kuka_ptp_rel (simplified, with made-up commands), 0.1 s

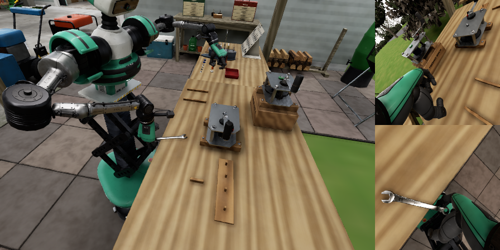R joints 92 68 -108 131 80 -67 140, 331 -136 852, -17 70 -69, 15 -67 -72, 55, tips 15 12 124, 24 82 125, 6 82 125, -10 40 66, -21 39 59. L joints 77 97 -65 118 94 -57 1, 445 375 1023, 0 0 -100, -94 34 0, 21, tips 17 -22 107, 17 -72 108, 6 -44 74, -10 -40 66, -22 -39 59. Torso joints 258. Base. Camera 707 -695 1447, -29 73 -62, 91 41 5

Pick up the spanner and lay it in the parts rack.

R: PTP_REL {A1 0.54, A2 -2.13, A3 -0.08, A4 0.32, A5 -1.78, A6 -3.12, A7 2.92}
R: GRIP(54.8)
L: GRIP(20.7)
